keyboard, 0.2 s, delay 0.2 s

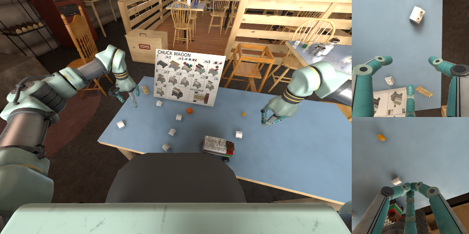R 418 446 319, 0 100 0, 34 0 -94, 0, tips 0 -6 146, 5 3 146, -5 3 146. L -252 464 490, 0 100 1, -100 0 -8, 87, tips 0 52 146, 45 -26 146, -45 -26 146. Base. Head 0 52. Camera 1294, 0 79 62, 100 0 0

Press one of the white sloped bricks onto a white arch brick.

R> a18 f1 w12 q2 z35 B 1 -2 -1.9
